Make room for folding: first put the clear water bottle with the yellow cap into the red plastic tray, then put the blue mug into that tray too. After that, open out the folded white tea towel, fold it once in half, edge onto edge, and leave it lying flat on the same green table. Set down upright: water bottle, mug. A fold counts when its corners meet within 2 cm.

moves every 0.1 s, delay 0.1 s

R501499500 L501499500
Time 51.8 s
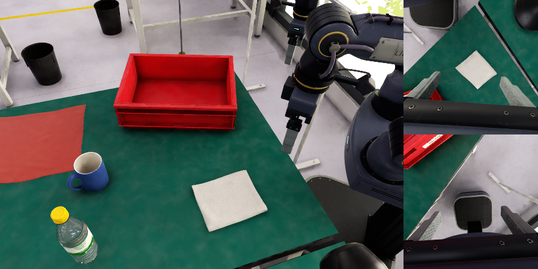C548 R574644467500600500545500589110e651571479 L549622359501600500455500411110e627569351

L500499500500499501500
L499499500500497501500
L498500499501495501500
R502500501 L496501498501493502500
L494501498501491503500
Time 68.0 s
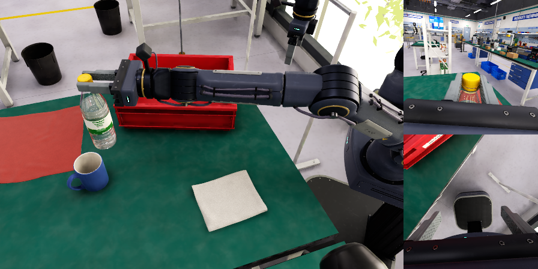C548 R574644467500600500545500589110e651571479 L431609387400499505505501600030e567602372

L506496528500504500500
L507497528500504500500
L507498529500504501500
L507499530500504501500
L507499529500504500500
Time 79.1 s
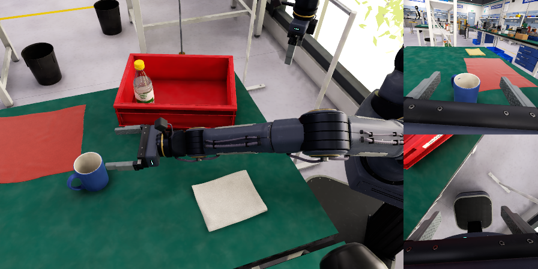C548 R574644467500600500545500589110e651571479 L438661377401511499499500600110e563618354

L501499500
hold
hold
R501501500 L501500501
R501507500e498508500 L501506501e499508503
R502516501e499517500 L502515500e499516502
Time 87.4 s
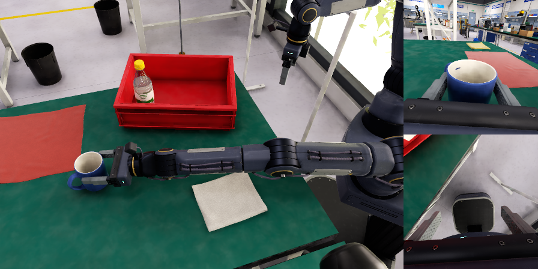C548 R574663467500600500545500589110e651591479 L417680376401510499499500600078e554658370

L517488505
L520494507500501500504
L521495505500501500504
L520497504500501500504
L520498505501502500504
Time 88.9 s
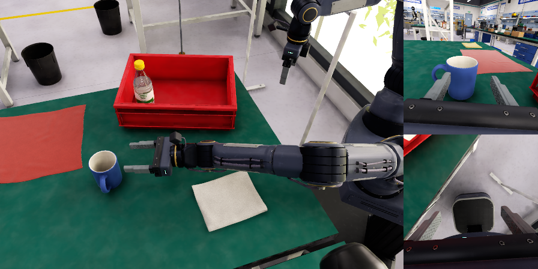C548 R574664467500600500545500589110e651591479 L448677383400510502503500600067e567633347

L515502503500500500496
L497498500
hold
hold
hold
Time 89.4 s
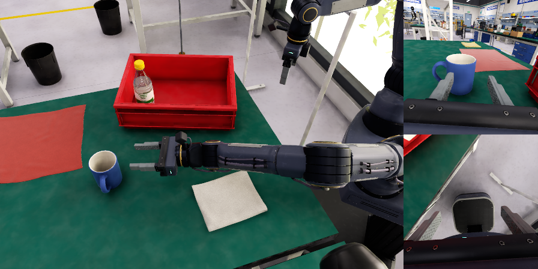C548 R574664467500600500545500589110e651591479 L449677384401510503503500600062e567633347

hold
L501499499500500500522
L499501498500499499527
L498503496500499498500
L497505495500499498532
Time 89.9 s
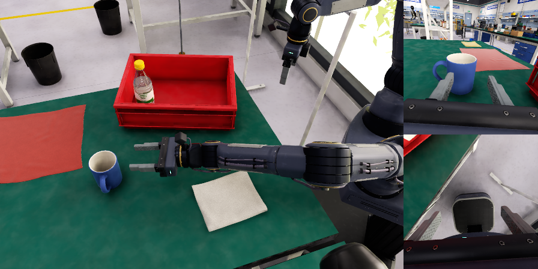C548 R574664467500600500545500589110e651591479 L449678383401511502502500600062e567633347

L495507493500499498500
L494507494500499497500
L493507495500499497500
L492506495500499498500
L491506495
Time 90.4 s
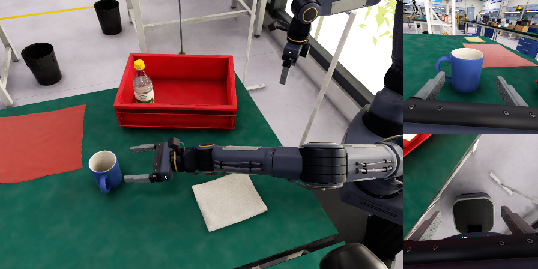C548 R574664467500600500545500589110e651591479 L445682380401516500500500600094e565636349

L490504497
L489502498
L489501500
L490500501
L492499502
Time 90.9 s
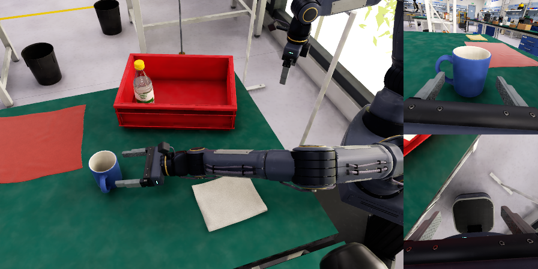C548 R574664467500600500545500589110e651591479 L438685378401516500500500600094e562641351

L494499501
L496499501
hold
hold
hold
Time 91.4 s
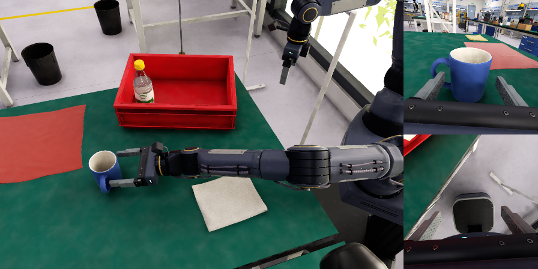C548 R574664467500600500545500589110e651591479 L435685378401516500500500600094e561643353

L501498500
hold
L500500500499499499500
L499500500
L497500500
L497501500
L497501500
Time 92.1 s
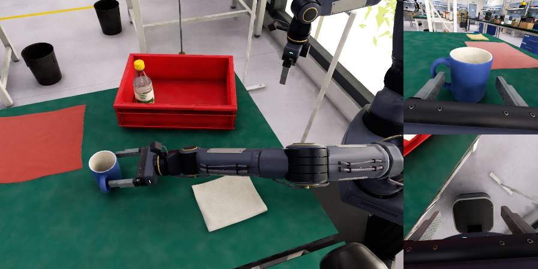C548 R574664467500600500545500589110e651591479 L434686378402517499499501600094e560644355

L496500500
L496501501
L496501501
L496500500
L496499500
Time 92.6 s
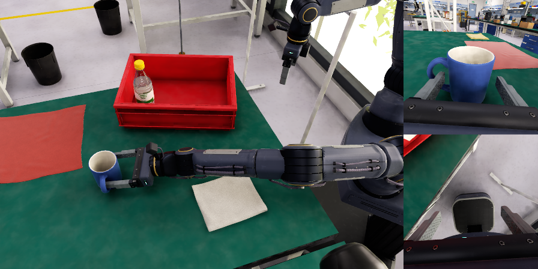C548 R574664467500600500545500589110e651591479 L431687378402517499499501600094e559647357

L496499500
L496499500
L496499501
L497500501
L496500501
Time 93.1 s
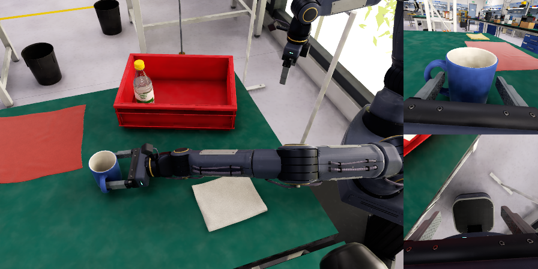C548 R574664467500600500545500589110e651591479 L428687378402517499499501600094e557650359

L496500500
L496500500
L496500500
L496499501
L496500501
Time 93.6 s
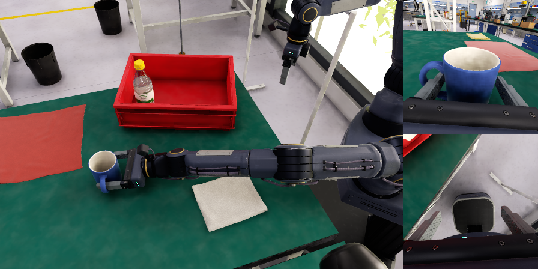C548 R574664467500600500545500589110e651591479 L425688378402517499499501600094e556653363

L496500500
L497499499
L498499500
L499499501
hold
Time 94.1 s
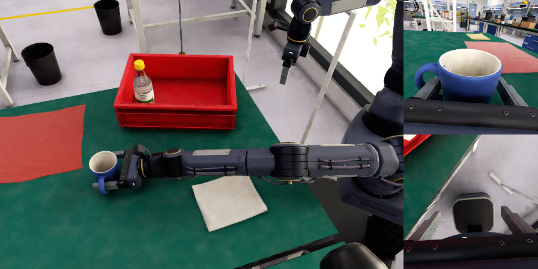C548 R574664467500600500545500589110e651591479 L423688378402517499499501600094e555656366

hold
L501498500
L501498500
L502498501500500500492
hold
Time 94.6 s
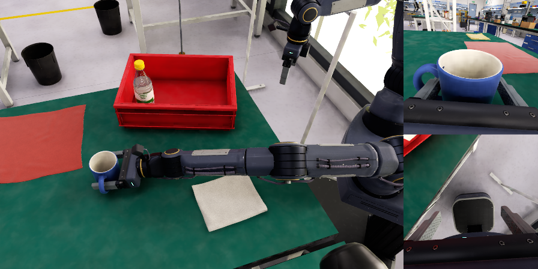C548 R574664467500600500545500589110e651591479 L422688378402517499499500600094e555656366

hold
hold
hold
hold
L501499500500500500493
hold
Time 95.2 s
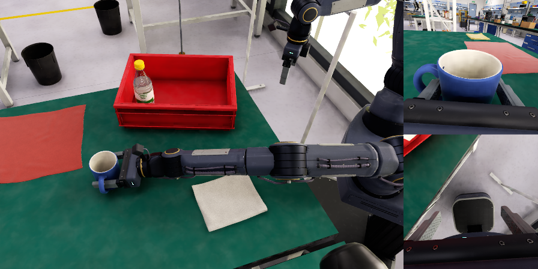C548 R574664467500600500545500589110e651591479 L422688378402518499499500600079e555656366

L502499501
L502499501500500500492
hold
L502499501
hold
L502499501500500500492
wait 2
L502498501
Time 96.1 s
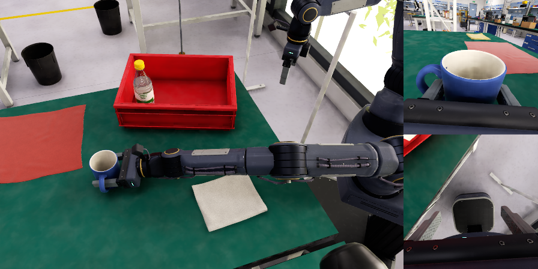C548 R574664467500600500545500589110e651591479 L422688378402518499499500600078e555656366

L503496501501501501500
L504494501
L504492498
L504491499
L504492499
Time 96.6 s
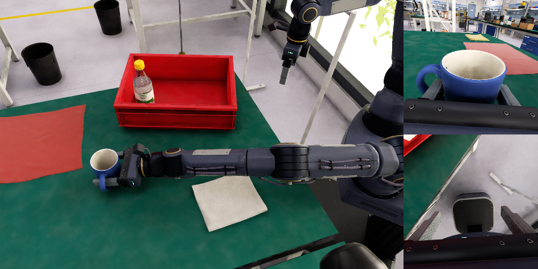C548 R574664467500600500545500589110e651591479 L423686378401517500500499600078e555654364

L504492500
L504492500
L503494500
L503496500
hold
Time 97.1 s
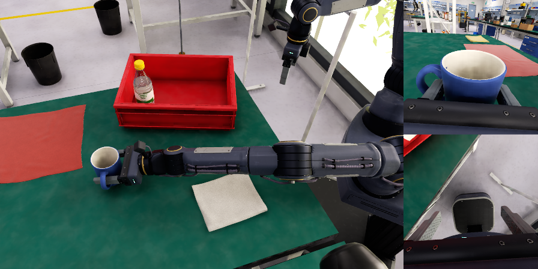C548 R574664467500600500545500589110e651591479 L424684378401517500500499600078e556651363

L502497500
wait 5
L502497501
hold
hold
hold
L503498502499501500500
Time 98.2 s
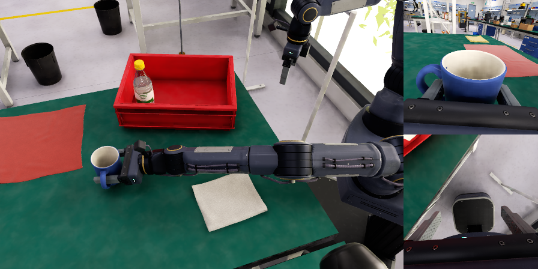C548 R574664467500600500545500589110e651591479 L424684378401517500500500600078e556651363

L505497503
L507497503500502500500
L509497504500503500500
L510497505500504500500
L512496506500504500500
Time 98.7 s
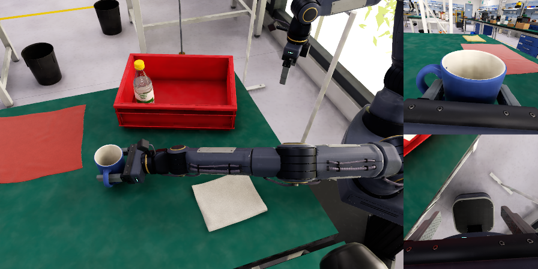C548 R574664467500600500545500589110e651591479 L427683380402517504504500600078e558649358

L514496508500505500500
L516496510500506500500
L516496510500506500500
L516496509500507500500
L516497509500507500500
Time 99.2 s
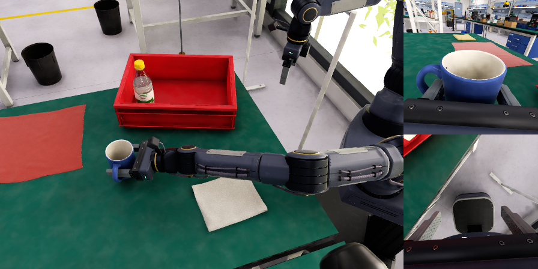C548 R574664467500600500545500589110e651591479 L435682385403517515515500599078e562646349

L515498509500506500500
L515498509500506501500
L516497509500507501500
L515498509500507500500
L515498509500506500500
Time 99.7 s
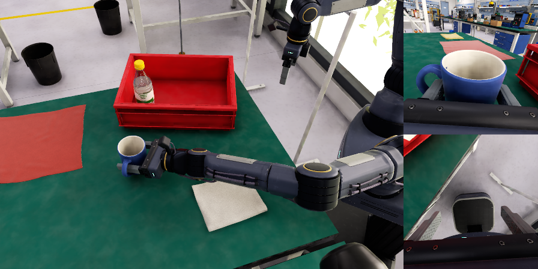C548 R574664467500600500545500589110e651591479 L443682390405517527527500596078e565647340

L514499509500506500500
L513499508500506500500
L514500509500507500500
L514500509500507500500
L514500509500506500500
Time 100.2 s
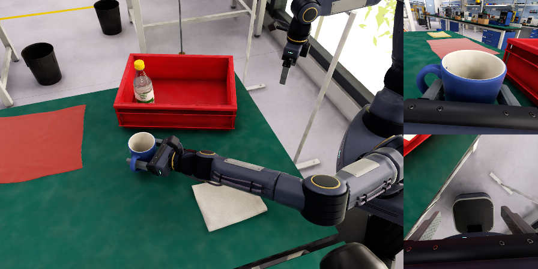C548 R574664467500600500545500589110e651591479 L450683395409517538539500592078e568650333

L514501509500506500500
L514502508500506500500
L512502506500505501500
L509503504500503501500
L506505502
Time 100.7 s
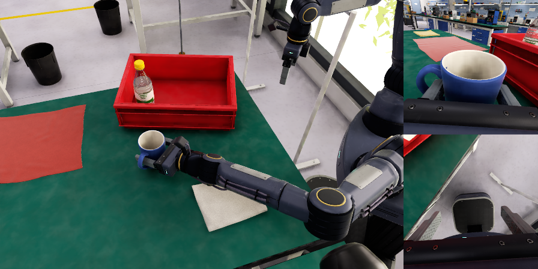C548 R574664467500600500545500589110e651591479 L456685398413517546547500588078e570655328

L504504502500501500500
L503503501
hold
L502499501
hold
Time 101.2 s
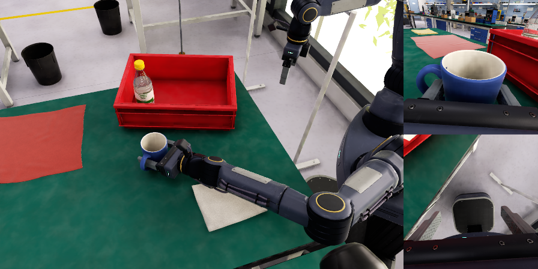C548 R574664467500600500545500589110e651591479 L457687399413517547548500588078e571657327

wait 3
L501499500
L501500500
hold
L501500500
hold
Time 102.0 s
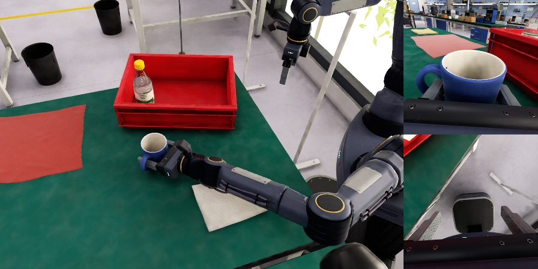C548 R574664467500600500545500589110e651591479 L457688399413517547548500588078e570658327

L501500501
L502500501
L502500501
L501498500
hold
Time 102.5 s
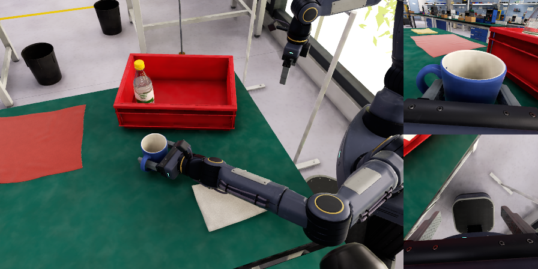C548 R574664467500600500545500589110e651591479 L457688399413517547548500588078e570658328

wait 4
L502498501
hold
Le499493503
Le498489505
Le498488505
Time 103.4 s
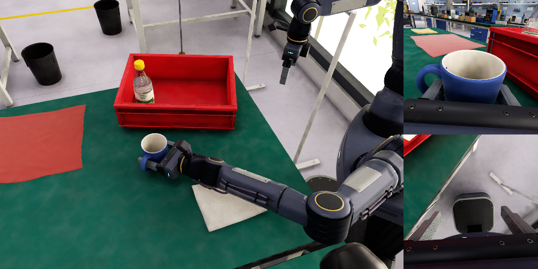C548 R574664467500600500545500589110e651591479 L457688399413517547548500588078e570656328

Le498488506
Le498486508
Le498484510
Le498482511
Le498482512
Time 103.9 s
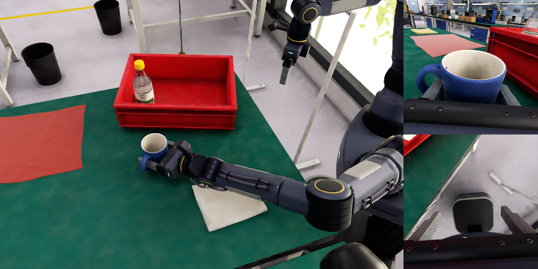C548 R574664467500600500545500589110e651591479 L457688399413517547548500588078e569647332

Le498488509
hold
hold
L501498500500500500514
hold
L501499500500500500509
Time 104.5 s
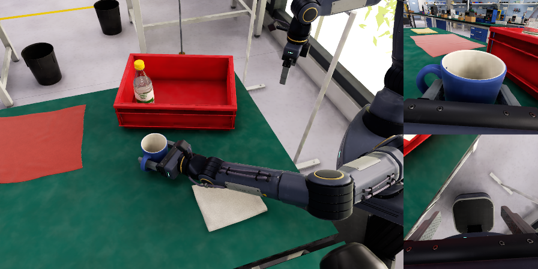C548 R574664467500600500545500589110e651591479 L457688399413517547548500588078e569644335

L502499500
hold
hold
hold
hold
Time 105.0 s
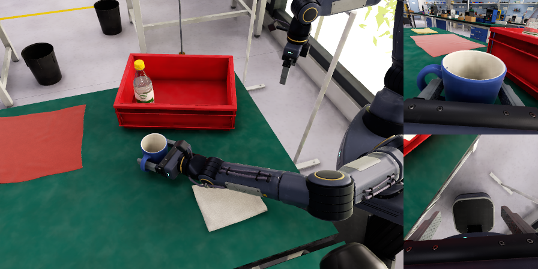C548 R574664467500600500545500589110e651591479 L457688399413517547548500588087e569644334

hold
L503499500
L505498498500500501500
L506497497
L507497498e503502494
L507498499
L506498498
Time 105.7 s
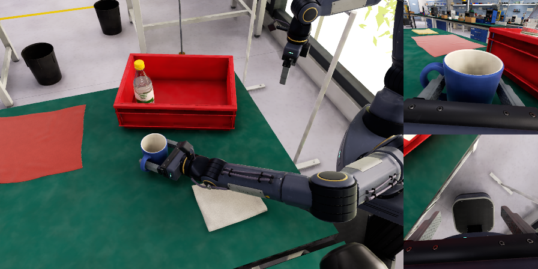C548 R574664467500600500545500589110e651591479 L460688398413517547548500588087e571644332

L506497498
L506498498
L506498497e503503494
L506497498
L506498498
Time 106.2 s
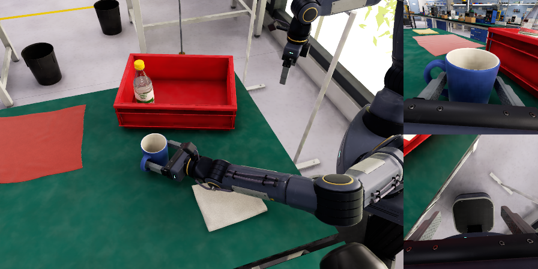C548 R574664467500600500545500589110e651591479 L462687396413517547547500588087e573643330

L506497498
L506497498e504502494
L506498498
L506498498
L506497498
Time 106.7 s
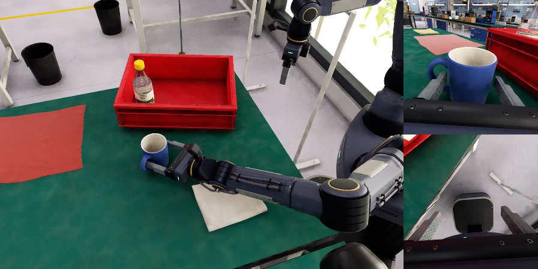C548 R574664467500600500545500589110e651591479 L465686395413517547548500588087e575642327

L506498497
L506499497e504505493
L505498498
L505498498
L504497499
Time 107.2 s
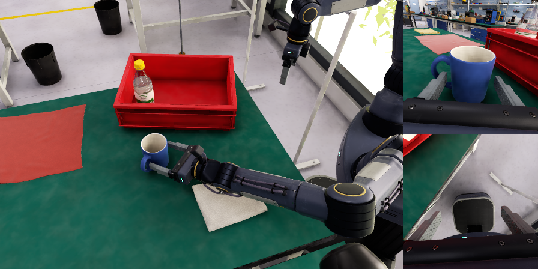C548 R574664467500600500545500589110e651591479 L467686393413517547548500588087e577642325

hold
hold
hold
hold
L502499501500499500504e499500501
L502498502500498500509
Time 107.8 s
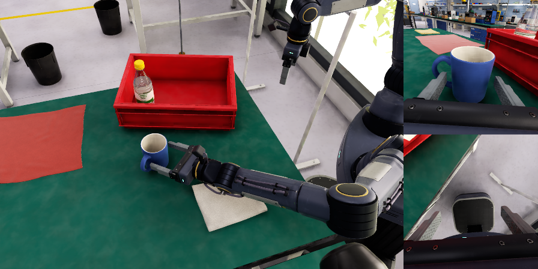C548 R574664467500600500545500589110e651591479 L468686393413517546547500588087e577642325

L502498503500496500500
L502498503500494499514e496484514
L502497503499493499500
L502497501499492500505
L502497502499491500500
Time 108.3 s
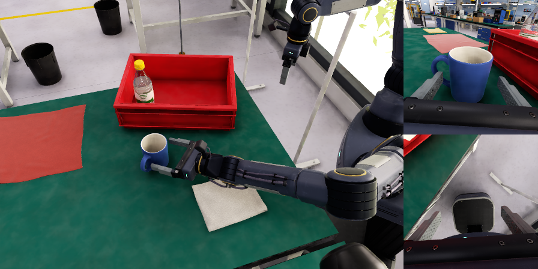C548 R574664467500600500545500589110e651591479 L469685394409518537537500593105e576633332

L502497502499490499504
L502496502500491498500
L502497501500491498500
L502497501499491498500
L502497502499491498500
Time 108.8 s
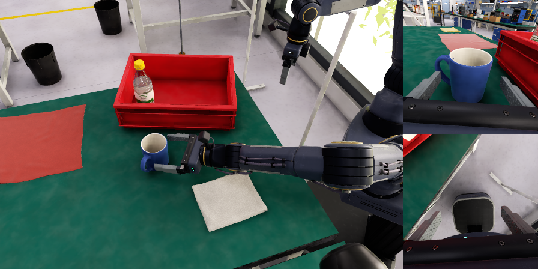C548 R574664467500600500545500589110e651591479 L469684395404521520520500598109e574625343

L502495502499491498500
L502496502500491498500
L502496501500491497500e499491520
L501497501499491497500
L501496501500492496500
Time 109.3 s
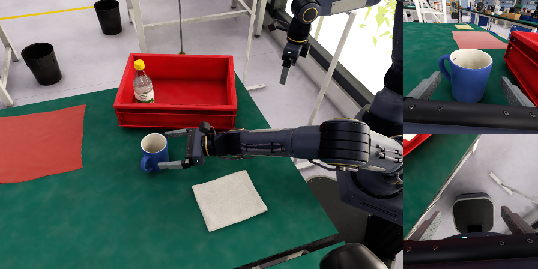C548 R574664467500600500545500589110e651592479 L469683396403526503503500600109e573620353

L501497500500492495500
L500497501500492495500
L500497502500493495500
L500497501500493495500
L500496501501493494500
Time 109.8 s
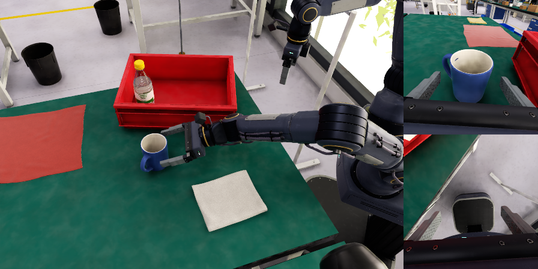C548 R574664467500600500545500589110e651592479 L469682396407536488488500599109e573617360

L500497502501493493500
L500496502501494494500
L500497502501494494500
L500497501501494493500
L499497502501495492500
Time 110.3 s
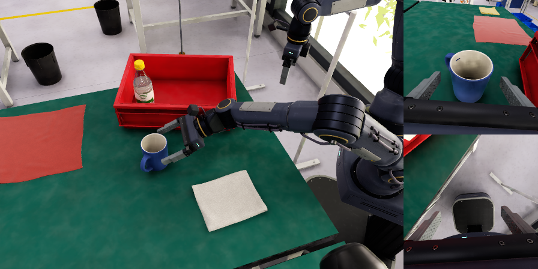C548 R574664467500600500545500589110e651592479 L468681396414547480477500597109e573616365

L499497501502495493500
L499497500502495493500
L499497500502496493500
L499497500502496492500
L499498500503496492500
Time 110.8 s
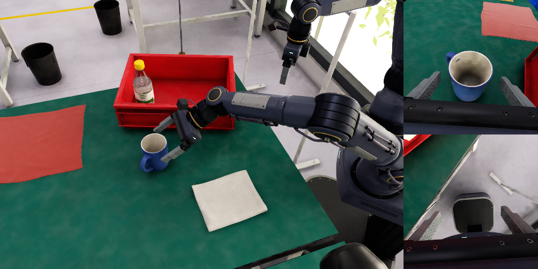C548 R574664467500600500545500589110e651592479 L467680397424559475469501595109e571618367

L499498500503497492500
L498498499503498492500
L498499499502498492500
L499500500503499492500
L499501500503500492500
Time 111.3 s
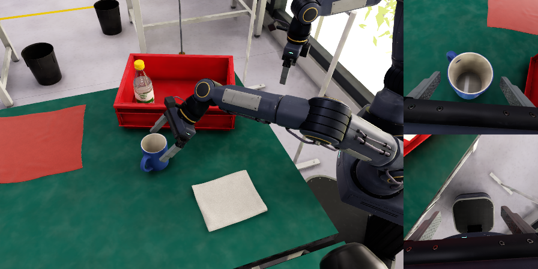C548 R574664467500600500545500589110e651592479 L465680396435572476465500594109e568622368

L498502499503500492500
L498503499503500493500
L499502499502500494500
L500501499501500496500
L500501500501500497500
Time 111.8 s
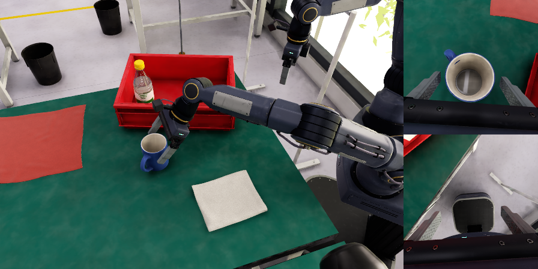C548 R574664467500600500545500589110e651592479 L464682396445581479465501594109e564627369

hold
hold
hold
L500500500
L499502499500500501496
L497504499
